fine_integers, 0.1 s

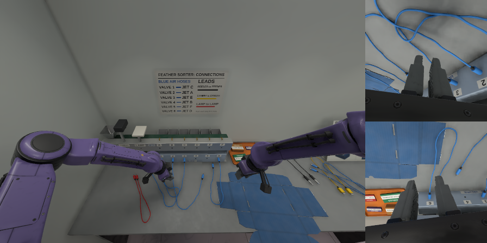R 427 -275 243, 17 3 -99, -18 98 0, 30. L 489 70 111, 16 -34 -93, 91 41 1, 14. Base. Head 0 38. Camera 137 0 786, 79 0 -62, 0 -100 0
42654,-27463,24276,-2747,29567,256,3008,48940,6976,11130,15286,23491,-2902,1400,0,0,0,4,6647

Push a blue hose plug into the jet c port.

42650,-27474,24271,-2747,29568,254,3008,48223,7098,9317,17265,22256,-3290,1400,9,0,-3,-8,6642
